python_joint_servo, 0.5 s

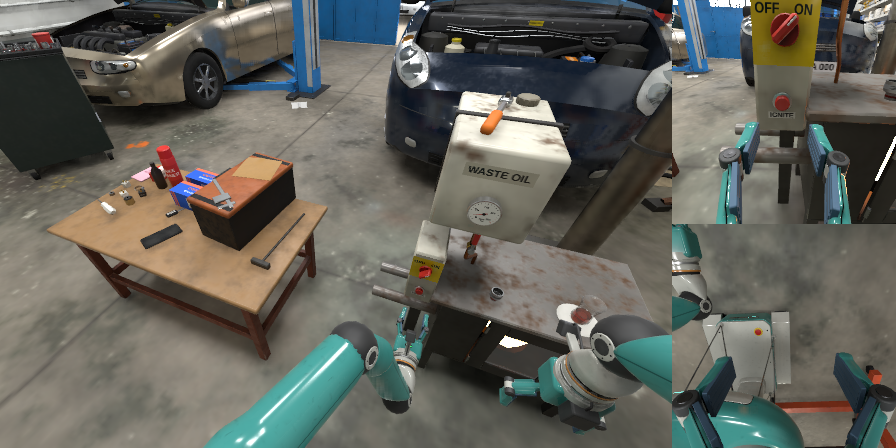R joints -3 15 120 -27 50 21, 409 -226 784, 0 0 -100, 0 -100 0, 96. L joints -14 99 78 14 -87 -21, 657 -13 559, 100 0 -1, 0 -100 0, 51. Torso joints 360. Camera 139 31 1344, 69 28 -67, 37 -93 0
right.servo_j([-0.059, 0.261, 2.087, -0.464, 0.871, 0.375])
right.gripper.move(0.096)
left.servo_j([-0.238, 1.726, 1.368, 0.240, -1.518, -0.363])
left.gripper.move(0.051)
torso.move(0.360)

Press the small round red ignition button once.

left.servo_j([-0.264, 1.718, 1.501, 0.262, -1.647, -0.328])
left.gripper.move(0.096)
